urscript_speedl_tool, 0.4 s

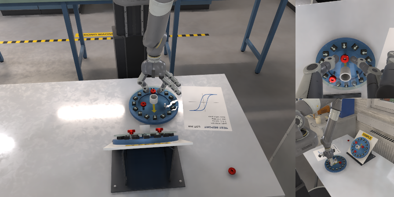R 31 803 918, 0 100 0, 100 0 -6, 33, tips 0 -29 176, 30 123 159, 0 27 178, -30 122 159. Base. Camera 1600, 0 69 73, 100 -1 0

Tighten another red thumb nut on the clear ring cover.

speedl(in_tool([0.000, 0.002, 0.001, -0.02, 0.00, -1.72]), a=5)
rq_move(199)
set_thumb([0.000, 0.000, 0.000])
set_index([0.000, 0.003, -0.003])
set_middle([0.000, 0.000, 0.000])
set_ring([0.000, 0.000, 0.000])
set_base([0.000, 0.000, 0.000])
